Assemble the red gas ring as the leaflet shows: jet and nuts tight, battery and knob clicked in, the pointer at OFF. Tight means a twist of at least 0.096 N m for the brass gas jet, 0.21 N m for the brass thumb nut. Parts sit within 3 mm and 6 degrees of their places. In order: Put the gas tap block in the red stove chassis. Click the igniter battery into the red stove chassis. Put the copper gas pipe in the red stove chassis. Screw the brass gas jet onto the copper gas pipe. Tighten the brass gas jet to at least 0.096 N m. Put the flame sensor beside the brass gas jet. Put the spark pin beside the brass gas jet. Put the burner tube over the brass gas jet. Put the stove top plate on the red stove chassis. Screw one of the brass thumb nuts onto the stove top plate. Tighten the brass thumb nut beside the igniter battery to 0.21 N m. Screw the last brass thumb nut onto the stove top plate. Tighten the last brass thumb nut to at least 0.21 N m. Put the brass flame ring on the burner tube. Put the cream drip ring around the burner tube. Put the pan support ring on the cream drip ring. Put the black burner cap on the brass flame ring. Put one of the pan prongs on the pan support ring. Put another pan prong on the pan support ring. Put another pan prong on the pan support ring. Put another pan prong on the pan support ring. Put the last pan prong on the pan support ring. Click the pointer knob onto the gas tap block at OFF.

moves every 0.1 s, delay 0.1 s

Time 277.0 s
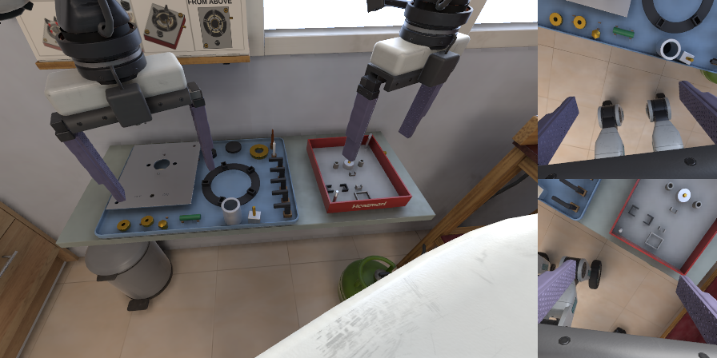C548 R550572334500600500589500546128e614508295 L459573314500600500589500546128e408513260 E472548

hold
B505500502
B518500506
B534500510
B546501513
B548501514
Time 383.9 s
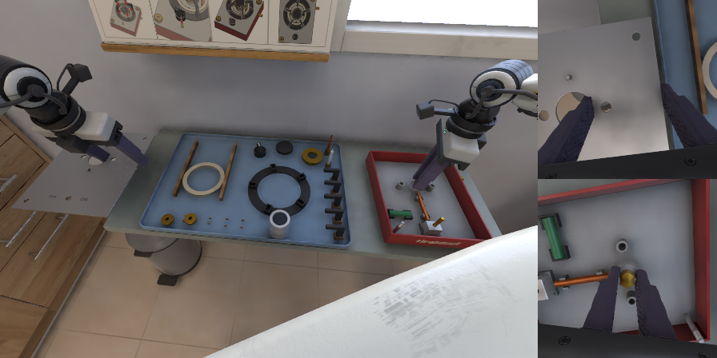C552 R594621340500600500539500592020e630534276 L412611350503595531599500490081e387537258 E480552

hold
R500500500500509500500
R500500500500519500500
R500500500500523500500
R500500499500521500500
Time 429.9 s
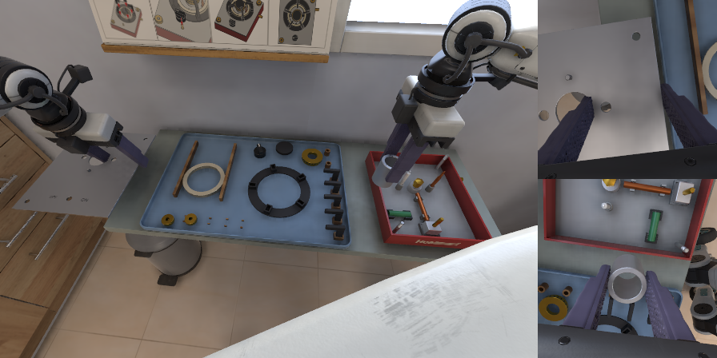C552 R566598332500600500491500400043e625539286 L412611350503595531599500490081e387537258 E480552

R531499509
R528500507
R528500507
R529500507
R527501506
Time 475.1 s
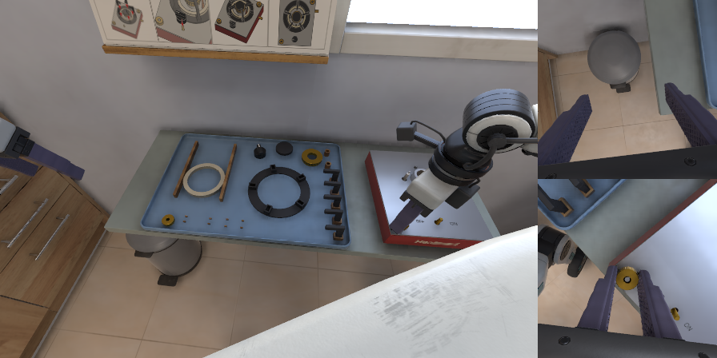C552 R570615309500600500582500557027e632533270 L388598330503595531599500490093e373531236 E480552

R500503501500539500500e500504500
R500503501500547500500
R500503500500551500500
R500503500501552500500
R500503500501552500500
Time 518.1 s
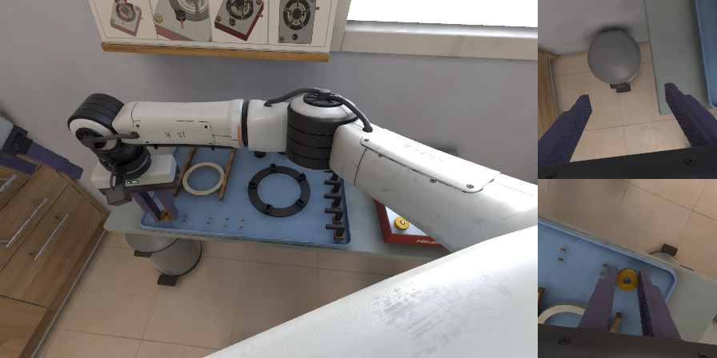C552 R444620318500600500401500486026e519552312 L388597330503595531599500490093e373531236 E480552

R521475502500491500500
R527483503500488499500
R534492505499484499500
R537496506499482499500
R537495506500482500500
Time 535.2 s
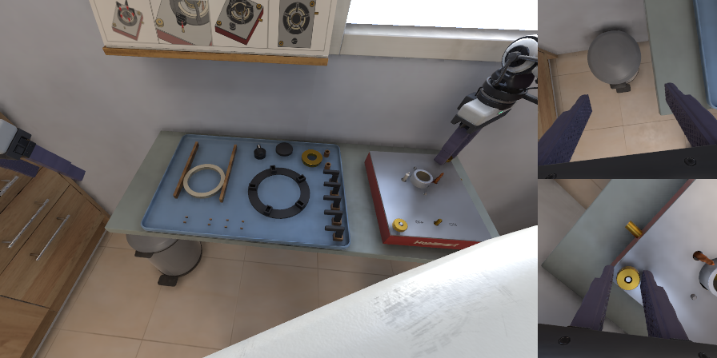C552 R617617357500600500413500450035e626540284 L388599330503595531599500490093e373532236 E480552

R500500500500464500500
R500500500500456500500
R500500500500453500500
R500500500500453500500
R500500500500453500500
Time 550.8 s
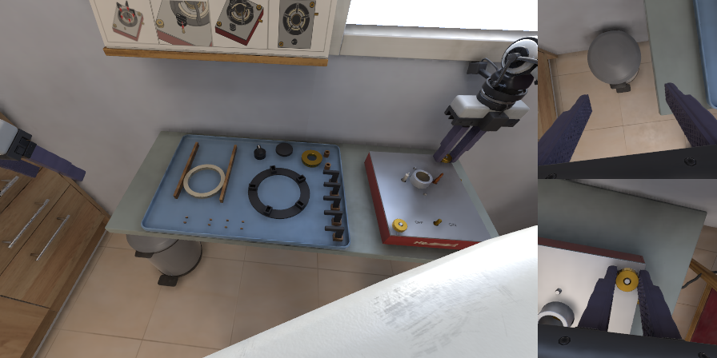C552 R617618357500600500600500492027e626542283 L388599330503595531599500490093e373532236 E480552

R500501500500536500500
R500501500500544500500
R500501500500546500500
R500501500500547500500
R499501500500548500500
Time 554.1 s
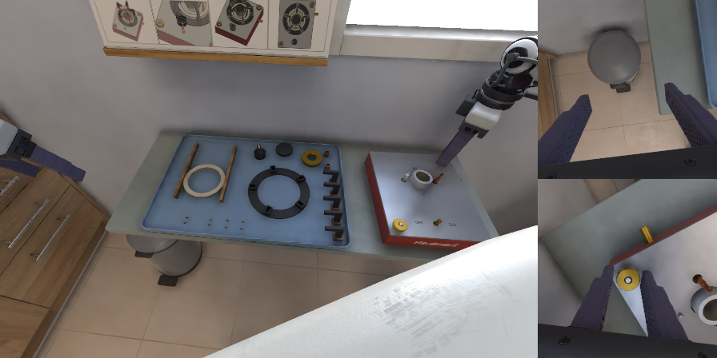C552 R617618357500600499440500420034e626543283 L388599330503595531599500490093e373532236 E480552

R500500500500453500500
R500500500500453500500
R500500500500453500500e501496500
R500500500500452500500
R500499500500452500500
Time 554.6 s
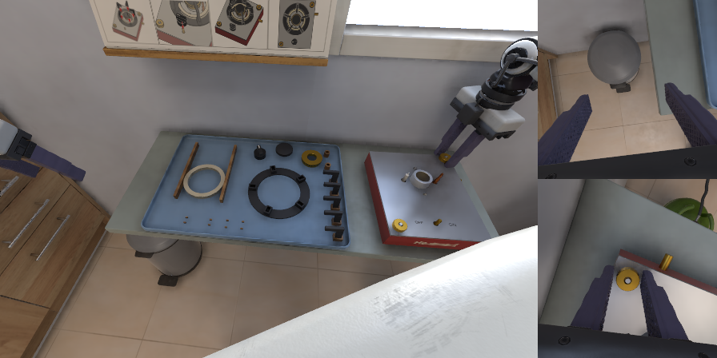C552 R617618357500600500525500403034e626542283 L388599330503595531599500490093e373532236 E480552

R500501500500453500500
R501501500500453500500
R501500500500452500500
R500500500500454500500
R499500500500461500500
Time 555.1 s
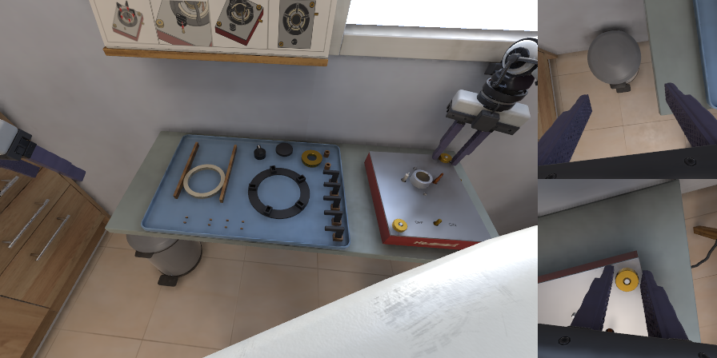C552 R617618357500600501595500467034e627542283 L388599330503595531599500490093e373532236 E480552

R499500500500470500500
R500500500500483500500
hold
hold
R500500500500500499500
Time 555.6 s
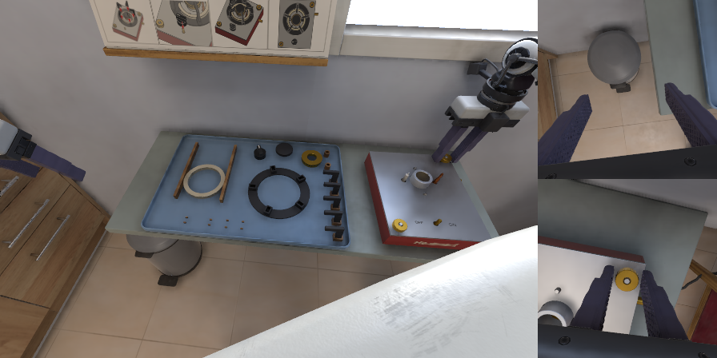C552 R617618357500600501600500496034e627542283 L388599330503595531599500490093e373532236 E480552

hold
hold
R500500500500500500494
hold
hold
R500500500500500500494
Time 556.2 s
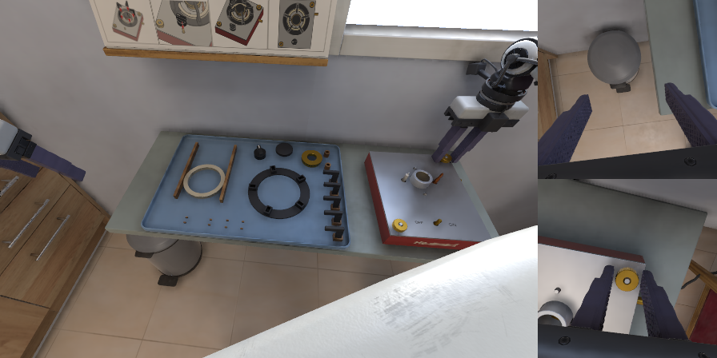C552 R617618357501600500600499496028e627542283 L388599330503595531599500490093e373532236 E480552

R500500500500500500494
hold
hold
R500500500500500500494
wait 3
R500500500500502500500
R500500500500512500500
R500500500500524500500
R500500500500536500500
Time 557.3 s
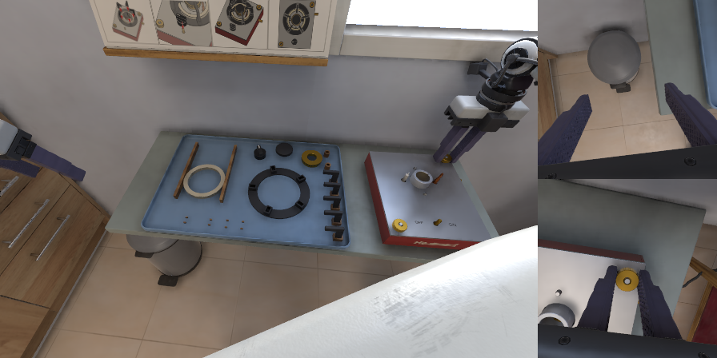C552 R617618357501600500599499483027e626542283 L388599330503595531599500490093e373532236 E480552

R500500500500544500500
R500500500500547500500
R500500500500547500500
R500500500500547500500
R500500500500548500500
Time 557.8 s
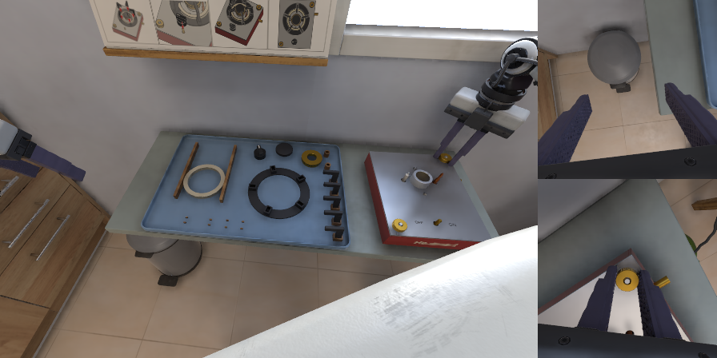C552 R617618357501600500554499416027e626542283 L388599330503595531599500490093e373532236 E480552

R500500501500548500500
R500500501500547500500
R499500501500547500500
R499500501501548500500
R499500501501548500500
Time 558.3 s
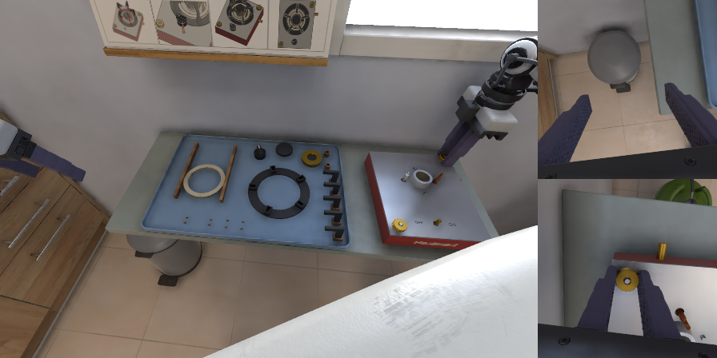C552 R617618357500600499467499406027e626543283 L388599330503595531599500490093e373532236 E480552

R500500501501546500500
R500500501501539500500
R500499502501530500500
R500499502501517500500
R500499502501506500500
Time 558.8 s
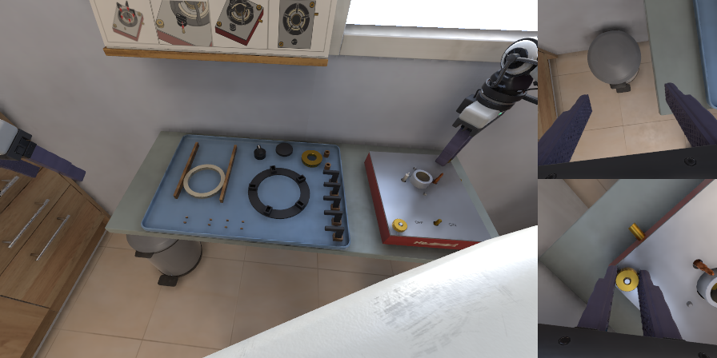C552 R617618357500600499413500450027e626543283 L388599330503595531599500490093e373532236 E480552

hold
hold
R500499502500500500514
R500499502500500500508
R500499502501499500500
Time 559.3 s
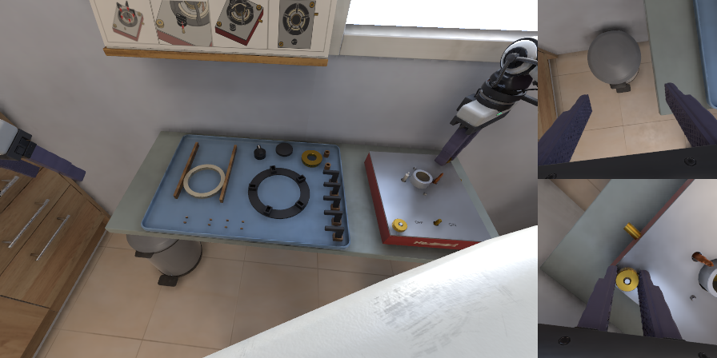C552 R617618357500600499412499453027e626543284 L388599330503595531599500490093e373532236 E480552

hold
hold
hold
hold
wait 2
R500501500500488500500
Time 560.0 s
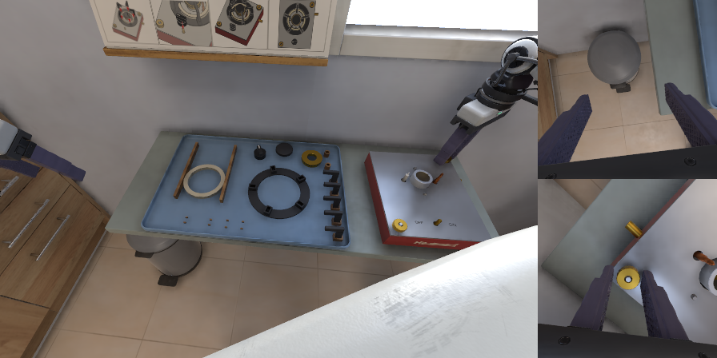C552 R617618357500600500412500452035e626543283 L388599330503595531599500490093e373532236 E480552

R500500500500475500500
R500500500500464500500
R500500499500456500500
R500500500500453500500
R500500500500453500500
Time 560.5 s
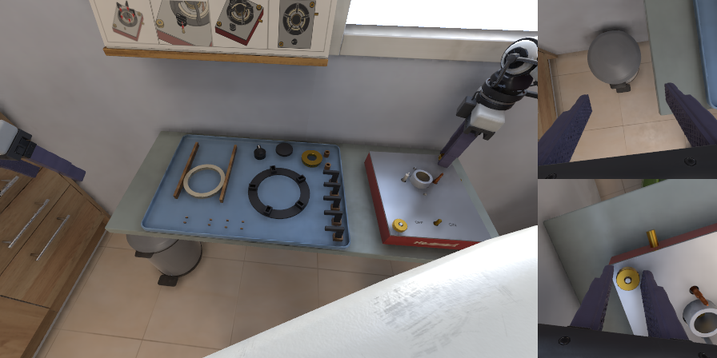C552 R617618357500600500455500411035e626543283 L388599330503595531599500490093e373532236 E480552

R500500500500453500500
R500500500500452500500
R500499500500452500500
R500500500500453500500
R500500500500453500500
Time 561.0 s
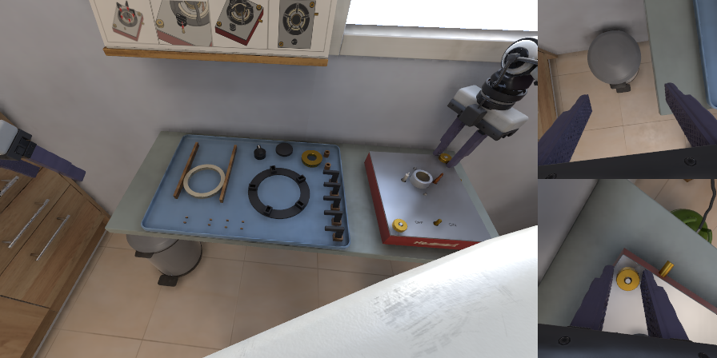C552 R617618357500600500550500413035e626542283 L388599330503595531599500490093e373532236 E480552

R500500500500453500500
R501500500500452500500e500497501
R501500500500454500500
R500500500500461500500
R500500500500470499500
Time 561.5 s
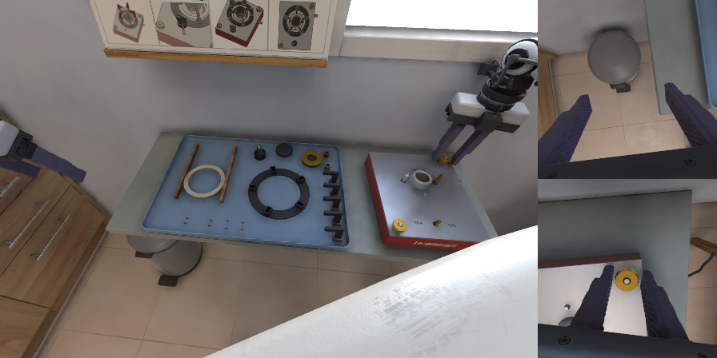C552 R617619357500600500597500474035e626542283 L388600330503595531599500490093e373532236 E480552

R500500500500483499500
R500500500500494500500
hold
hold
R500500500500500500465
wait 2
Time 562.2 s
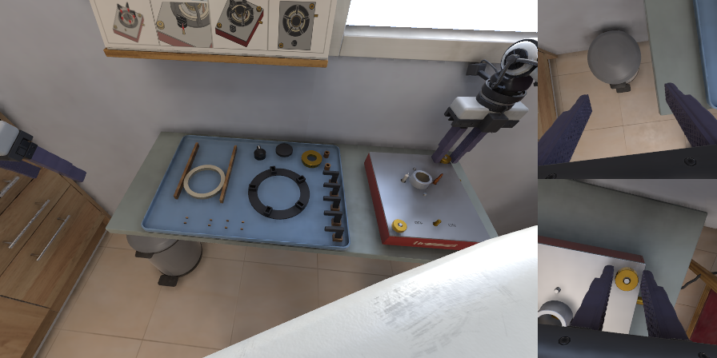C552 R617619357500600500600500496035e626542283 L388600330503595531599500490093e373532236 E480552

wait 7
R501500500
hold
hold
R501500500500513500500
R501500500500526500500
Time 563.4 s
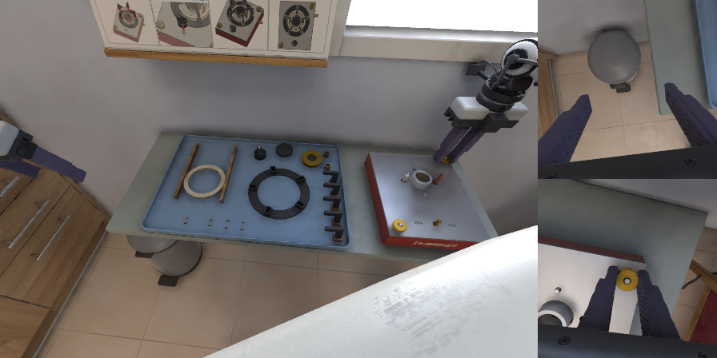C552 R617619357500600500600500496025e626542283 L388600330503595531599500490093e373532236 E480552

R501500500500536500500
R501500500500544500500
R501500500500547500500
R500500500500548500500
R500500500500548500500
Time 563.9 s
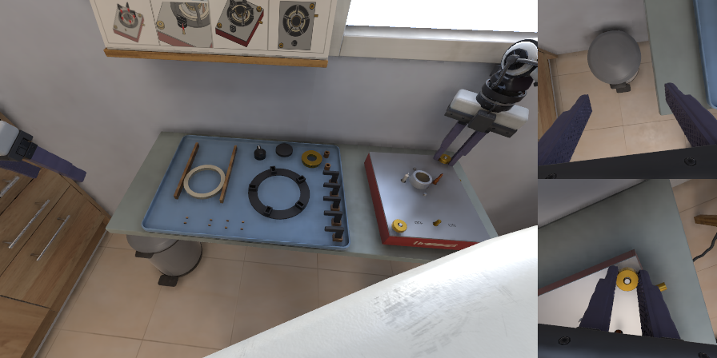C552 R617619357500600500568500427025e627542283 L388600330503595531599500490093e373532236 E480552

R500500500500548500500
R500500500500547500500
R500500500500547500500
R500500501500548500500
R500500501500548500500
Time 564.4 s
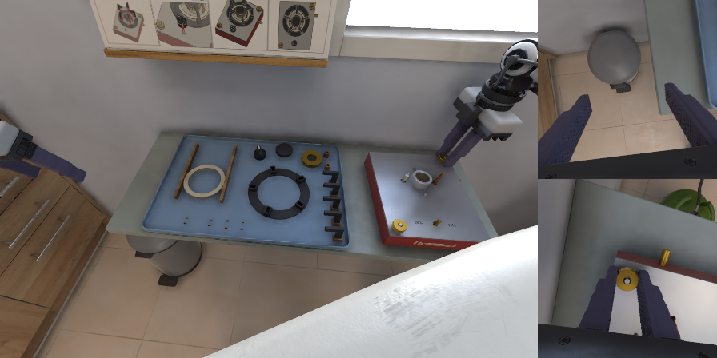C552 R617619357500600500485500401025e626543283 L388600330503595531599500490093e373532236 E480552

R500500501500547500500
R500500501500546500500
R500500501500540500500
R500500501500531500500
R500500501500517500500
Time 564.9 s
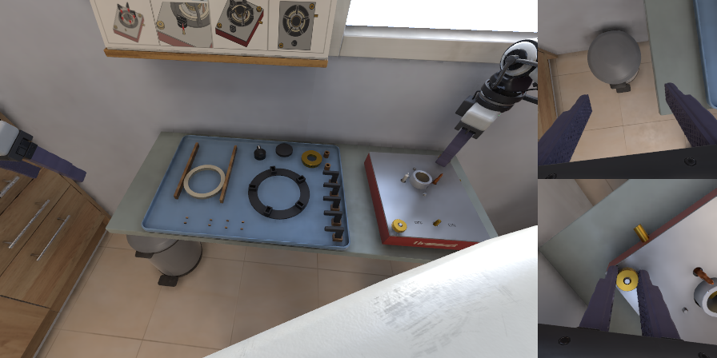C552 R617619357500600500417500444025e626543283 L388600330503595531599500490093e373532236 E480552

hold
hold
R500500501500500500515
R500500501500500500510
hold
hold
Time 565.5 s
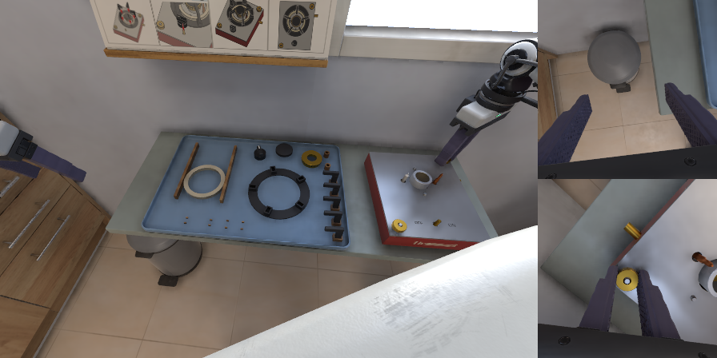C552 R617619357500600500412500453025e626543283 L388600330503595531599500490093e373532236 E480552

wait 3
R500500500
hold
hold
R500500500500488500500
R500500500500474500500
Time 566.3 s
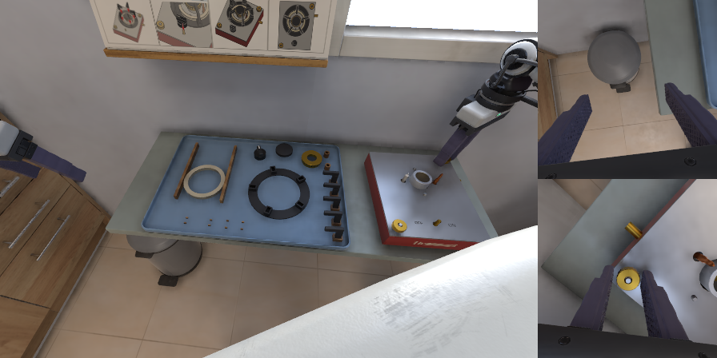C552 R617619357500600500416500446035e626543283 L388600330503595531599500490093e373532236 E480552

R500500500500463500500
R500500500500457500500
R500500500500454500500
R500500500500453500500
R500500500500452500500
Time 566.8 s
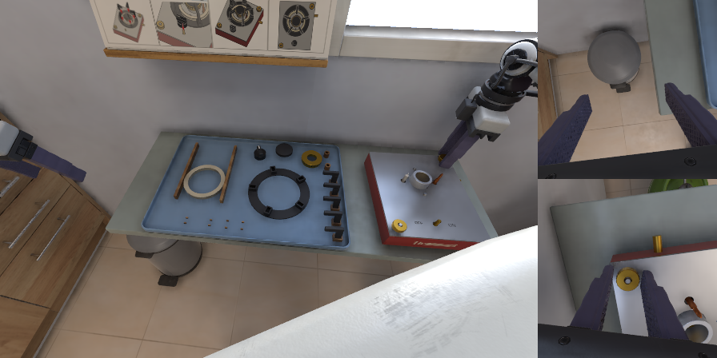C552 R617619357500600500480500402035e626543283 L388600330503595531599500490093e373532236 E480552

R500499500500452500500
R500499500500453500500
R500500500500453500500
R500501500499452500500
R500501500499452500500
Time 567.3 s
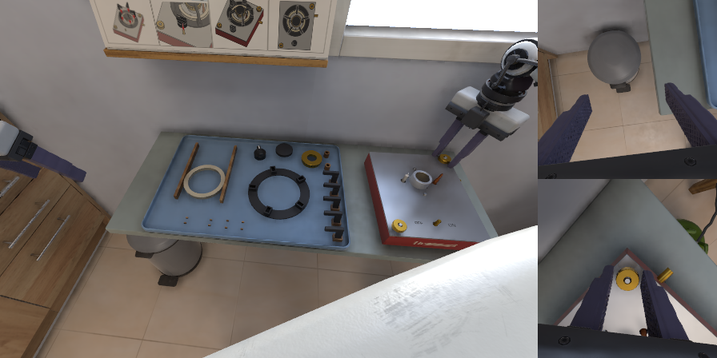C552 R617618357500600500558500418035e627543283 L388600330503595531599500490093e373532236 E480552

R500500500500453500500
R500500499500454500500
R500500499500460500500
R500500500500470500500
R500500500500483500500
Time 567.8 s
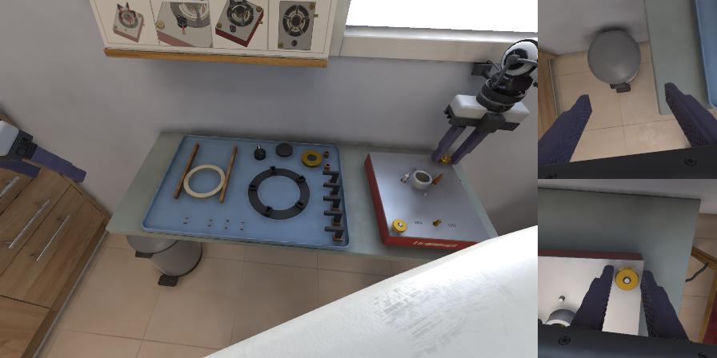C552 R617619357500600500600500491035e626543283 L388600330503595531599500490093e373532236 E480552

hold
hold
R500500500500500500465
hold
hold
hold
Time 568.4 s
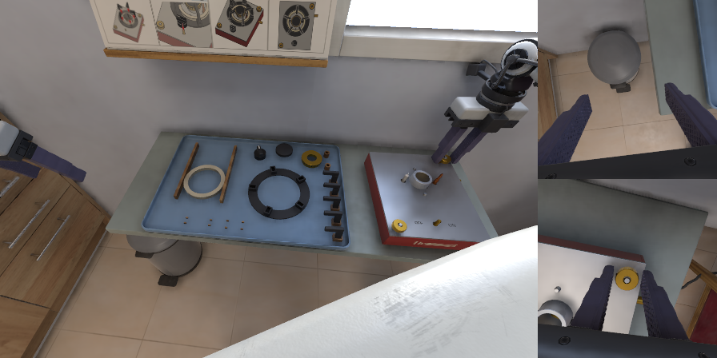C552 R617619357500600500600500496027e626543283 L388600330503595531599500490093e373532236 E480552

R501500500
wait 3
R501500500500513499500
R501500500500526499500
R501500500500536500500
R501500501500544500500
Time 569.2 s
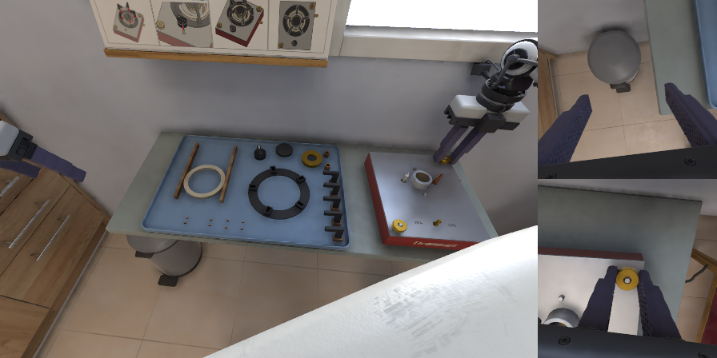C552 R617619357500600500596500471026e626543283 L388600330503595531599500490093e373532236 E480552

R501500500500547500500
R501500500500547500500
R501500500500548499500
R500500500500548499500
R500500500500548500500
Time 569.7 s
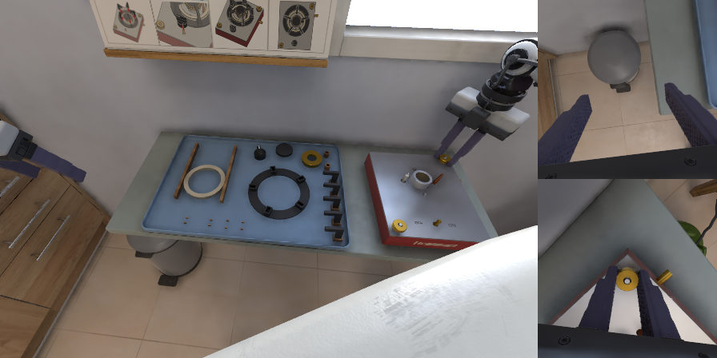C552 R617619357500600500538500408025e626543283 L388600330503595531599500490093e373532236 E480552

R500500500500549500500
R500500500500549500500
R500500500500549500500
R500500501500549500500
R500500501500548500500
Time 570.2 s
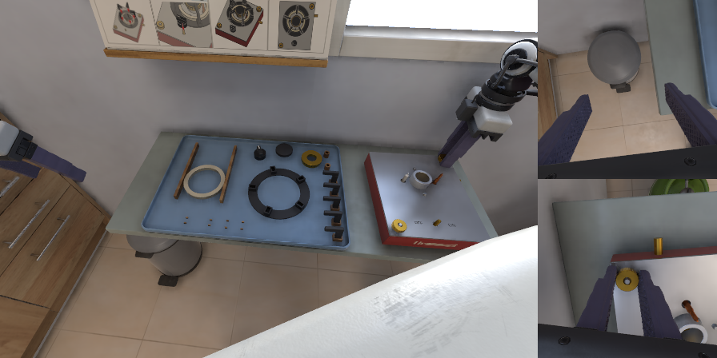C552 R617619357500600499452500412027e626544283 L388600330503595531599500490093e373532236 E480552

R500500501501541500500
R500500501501532500500
R500500501500518500500
hold
R501500501500502500500
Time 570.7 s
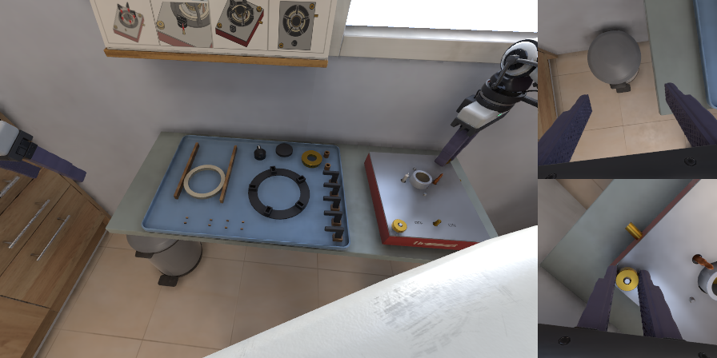C552 R617619357500600499413500451027e626544283 L388600330503595531599500490093e373532236 E480552

hold
R501500501501501500515
hold
R501500501500500500500
hold
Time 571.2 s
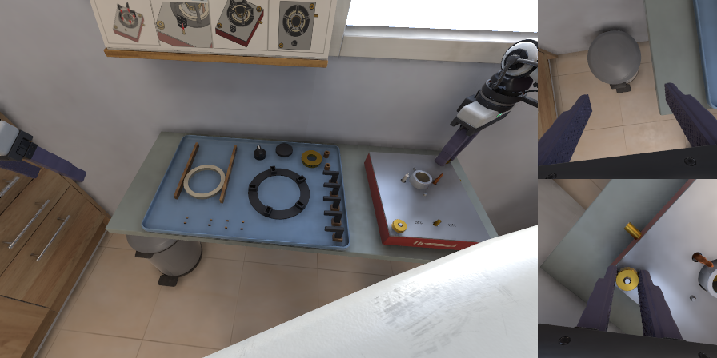C552 R617619357500600500412500452042e626544283 L388600330503595531599500490093e373532236 E480552

hold
R499500500
R499499500
R499494500
R500488500
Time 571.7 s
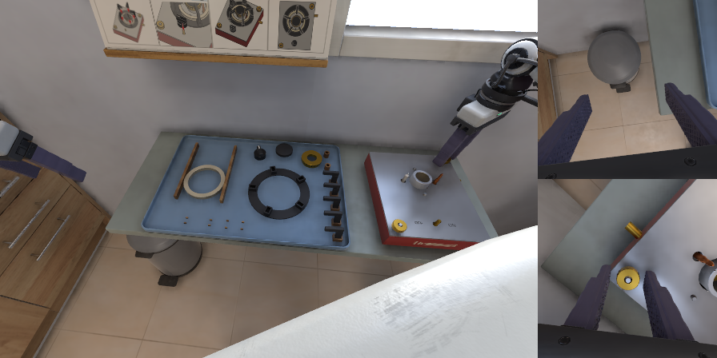C552 R617618357500600499412499452042e626544283 L388600330503595531599500490093e373532236 E480552

R500485500
R500486500
R500491500
hold
hold
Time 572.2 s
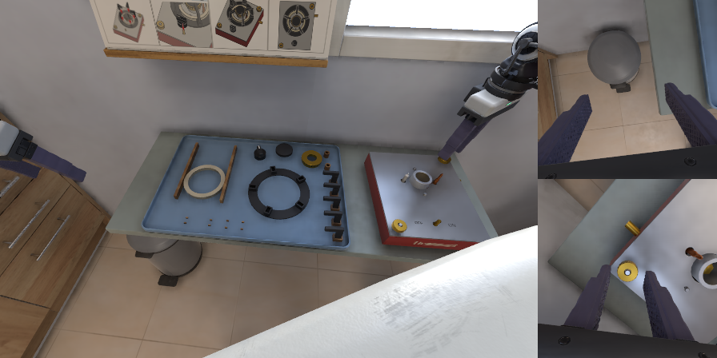C552 R617612357500600500412500452042e627542283 L388600330503595531599500490093e373532236 E480552

hold
R493497498500494500526e501505499 Le500505499
R485494496500488500500
R482492495500487500500
R482491495500487500500
R483492495500486500500
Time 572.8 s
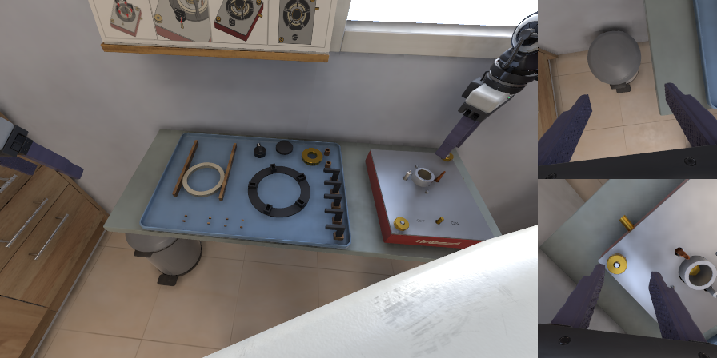C552 R611607356500600500421500439068e627541282 L388597330503595531599500490093e373531236 E480552

R483493495500486500500
R482495495499485499500
R481498496499484498500
R480500497499483498500
R481500497499483498500
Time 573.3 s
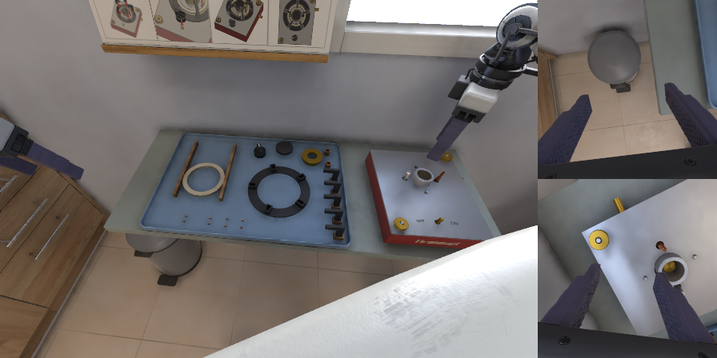C552 R601604353503600500442501418068e626542284 L388598330503595531599500490093e373531236 E480552

R481499497499483498500
R481500497499483498500
R481501496499483497500
R481501496499483497500
R481500497499483497500
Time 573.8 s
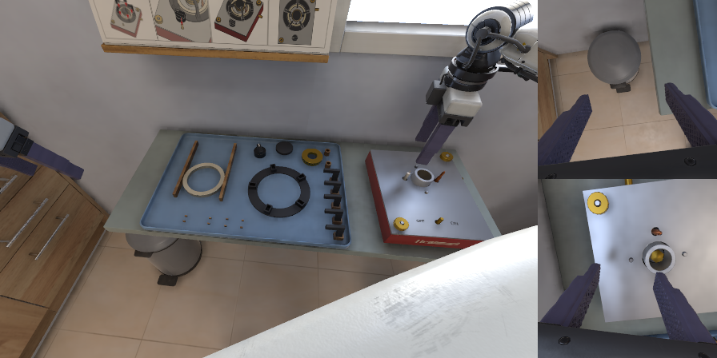C552 R591604351507600500469502405068e624545287 L388598330503595531599500490093e373531236 E480552

R481499497499483498500
R481499497499483498500
R481500497499483498500
R481500497499483497500
R482500498499483497500
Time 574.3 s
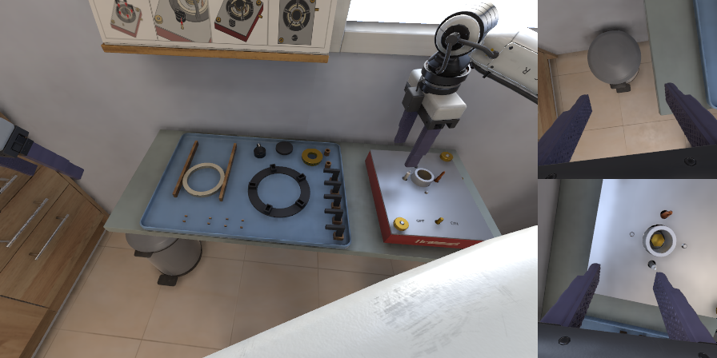C552 R580604350512599501505501400068e619550293 L388598330503595531599500490093e373531236 E480552

R481501500500483497500
R481503503502483497500
R481504505503483497500
R481505505503483497500
R480505505503483497500
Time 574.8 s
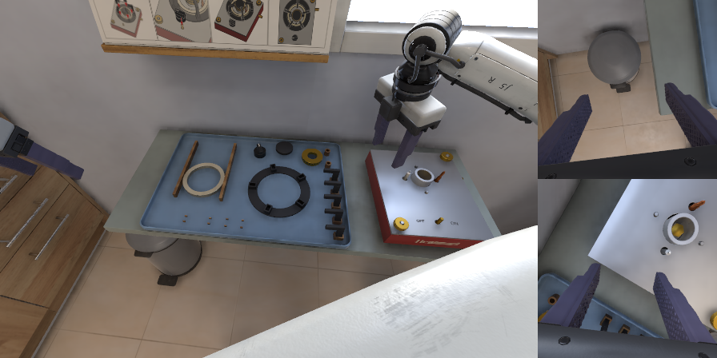C552 R570605351517598508534502406068e615553297 L388598330503595531599500490093e373531236 E480552

R480504505503483497500
R480503505502482497500
R480504505502482497500
R480505505503483497500
R480504505503483498500
